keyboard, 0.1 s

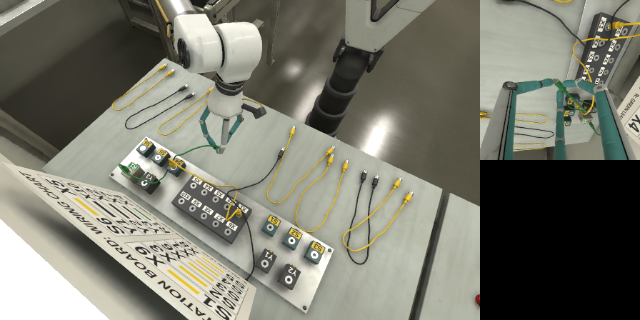R -71 567 338, -21 97 -13, -76 -24 -60, 19, tips 0 -22 199, 11 6 200, -11 7 200. Base. Camera 688, -2 89 46, 100 2 0

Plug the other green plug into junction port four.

> a4 f1 s13 k2 j3 x15
